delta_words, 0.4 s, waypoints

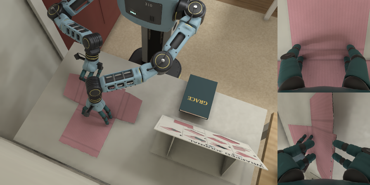R -266 1068 535, -18 89 -43, 35 46 81, 39, tips 19 -27 112, 19 28 112, -19 29 113, -19 -27 112. L -239 1137 382, -10 97 -24, -92 0 40, 112, tips 19 66 131, 19 -66 131, -19 -66 131, -19 66 132. Base. Camera 1155, -3 92 40, 100 3 0

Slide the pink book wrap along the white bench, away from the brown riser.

R left 18 up 42 near 39 tipaway 0t500500500i500500500m500499499r500500500 L down 4 away 1 tipaway 0i500500500m500508503r500497501 B500500500
